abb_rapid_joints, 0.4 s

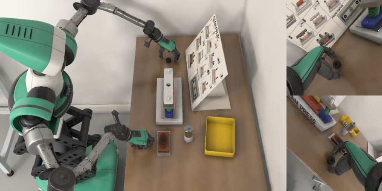R joints 97 64 -107 130 -139 57 -112, 454 -146 821, 0 0 -100, 97 26 0, 51, tips 15 14 124, 24 80 125, 6 80 125, -10 40 66, -21 39 59. L joints -53 113 37 87 106 -26 -4, 579 404 822, 0 0 -100, -97 26 0, 60, tips 15 -9 124, 24 -85 126, 7 -85 126, -10 -40 66, -21 -39 59. Torso joints 206. Base. Camera 627 -962 2227, -10 61 -78, 99 5 -9
T_ROB_R: MoveAbsJ [96.5,63.8,-106.9,130.0,-139.2,57.0,-112.2], vmax, fine, tool0;
T_ROB_R: g_MoveTo 51.3;
T_ROB_R: Set_thumb [15.1,13.6,124.1];
T_ROB_R: Set_index [23.6,80.0,125.3];
T_ROB_R: Set_middle [6.3,79.8,125.1];
T_ROB_R: Set_ring [-10.1,40.3,65.9];
T_ROB_R: Set_little [-20.9,39.2,59.3];
T_ROB_L: MoveAbsJ [-53.2,113.2,37.1,87.5,105.8,-26.1,-4.3], vmax, fine, tool0;
T_ROB_L: g_MoveTo 60.5;
T_ROB_L: Set_thumb [15.3,-9.2,124.5];
T_ROB_L: Set_index [24.1,-84.6,125.7];
T_ROB_L: Set_middle [7.0,-84.7,125.8];
T_ROB_L: Set_ring [-9.7,-40.5,66.0];
T_ROB_L: Set_little [-21.2,-39.0,59.3];
Set_torso [205.8];
Set_base [0.0,0.0,0.0];

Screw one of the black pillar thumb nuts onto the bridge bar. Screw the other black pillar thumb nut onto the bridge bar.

T_ROB_R: MoveAbsJ [96.0,63.7,-107.2,129.9,-140.1,56.8,-111.8], vmax, fine, tool0;
T_ROB_R: g_MoveTo 44.1;
T_ROB_R: Set_thumb [15.0,19.6,124.1];
T_ROB_R: Set_index [23.6,74.0,125.3];
T_ROB_R: Set_middle [6.3,74.8,125.1];
T_ROB_R: Set_ring [-10.3,40.6,66.3];
T_ROB_R: Set_little [-21.1,39.2,59.5];
T_ROB_L: MoveAbsJ [-53.1,113.8,35.9,87.1,106.9,-25.1,-5.0], vmax, fine, tool0;
T_ROB_L: g_MoveTo 53.8;
T_ROB_L: Set_thumb [15.3,-14.2,124.5];
T_ROB_L: Set_index [24.1,-79.6,125.7];
T_ROB_L: Set_middle [6.0,-78.7,125.8];
T_ROB_L: Set_ring [-9.8,-40.4,66.0];
T_ROB_L: Set_little [-21.0,-39.0,59.3];
